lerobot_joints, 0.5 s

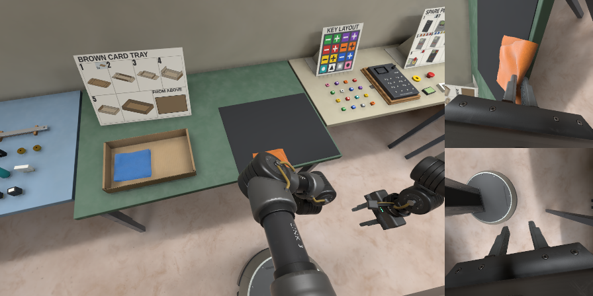R joints 84 27 -119 136 -58 -28 95, 313 -149 864, -1 20 -98, 100 8 0, 41. L joints 71 0 -122 92 -71 -71 106, 540 70 800, 78 6 -62, -62 -4 -78, 11. Torso joints 782. Base. Camera 263 389 1606, 47 -12 -88, -18 -98 4
{"right_j1.pos": 84.4, "right_j2.pos": 27.2, "right_j3.pos": -118.8, "right_j4.pos": 136.0, "right_j5.pos": -57.7, "right_j6.pos": -27.7, "right_j7.pos": 95.4, "right_grip.pos": 37, "left_j1.pos": 70.6, "left_j2.pos": 0.3, "left_j3.pos": -122.4, "left_j4.pos": 91.8, "left_j5.pos": -71.2, "left_j6.pos": -71.4, "left_j7.pos": 105.7, "left_grip.pos": 10, "t1.pos": 782.4, "forward.pos": 0.0, "left.pos": 0.0, "turn_left.pos": 0.0}

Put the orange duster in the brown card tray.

{"right_j1.pos": 84.4, "right_j2.pos": 27.2, "right_j3.pos": -118.8, "right_j4.pos": 136.0, "right_j5.pos": -57.7, "right_j6.pos": -27.7, "right_j7.pos": 95.4, "right_grip.pos": 37, "left_j1.pos": 75.7, "left_j2.pos": 3.1, "left_j3.pos": -118.8, "left_j4.pos": 95.0, "left_j5.pos": -69.4, "left_j6.pos": -60.4, "left_j7.pos": 100.6, "left_grip.pos": 5, "t1.pos": 782.4, "forward.pos": -0.1, "left.pos": 0.0, "turn_left.pos": 0.0}
